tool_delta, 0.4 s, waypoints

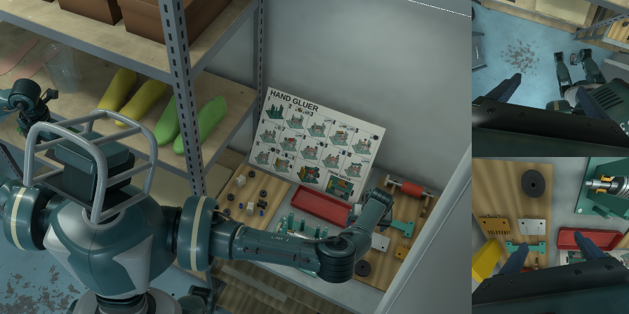R 369 1293 743, 4 98 20, -98 0 19, 91. L -515 989 810, 0 100 0, 88 0 -47, 110. Base. Camera 1421, -2 79 62, 100 2 0

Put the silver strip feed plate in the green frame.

R508448575507493531500 L500500500 B500500500
